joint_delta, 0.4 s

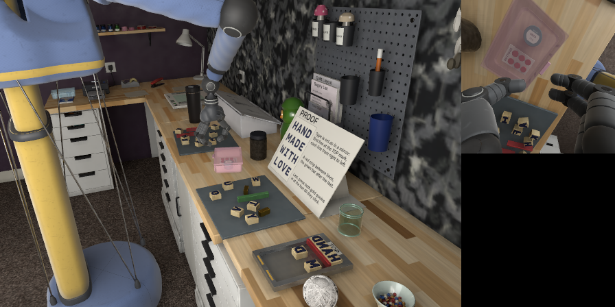R joints 74 41 -114 111 -62 -24 -30, 564 -206 843, -1 0 -100, -99 -13 1, 41, tips 0 -33 159, 15 30 161, -15 30 160. Torso joints 933. Base. Camera -36 -1573 1460, 41 82 -41, 89 -46 -4

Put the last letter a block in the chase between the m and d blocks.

R485374515455472501563501t500500500i500500500m500500500 B500500500
